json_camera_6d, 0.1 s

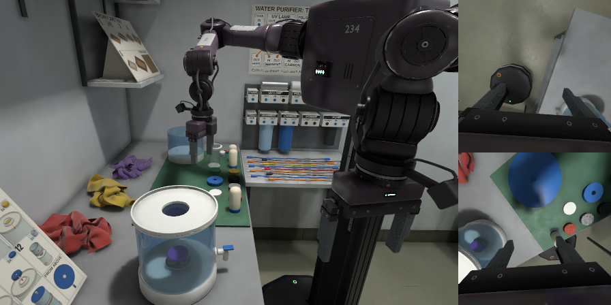R -87 9 850, -3 93 36, 46 -31 84, 81. L 201 145 400, -3 93 37, -98 4 -19, 110. Base. Camera 1322, 3 -93 -36
{"right": {"position": [-0.087, 0.009, 0.850], "rotation": [-0.889, -0.190, 0.417, 0.457, -0.306, 0.835], "gripper": 0.081}, "left": {"position": [0.201, 0.145, 0.400], "rotation": [0.188, 0.370, -0.910, -0.982, 0.040, -0.187], "gripper": 0.110}, "base": [0.000, 0.000, 0.000]}

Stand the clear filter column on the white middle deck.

{"right": {"position": [-0.086, -0.008, 0.902], "rotation": [-0.889, -0.191, 0.416, 0.457, -0.309, 0.834], "gripper": 0.081}, "left": {"position": [0.200, 0.144, 0.401], "rotation": [0.188, 0.369, -0.910, -0.982, 0.040, -0.186], "gripper": 0.110}, "base": [0.000, 0.000, 0.000]}
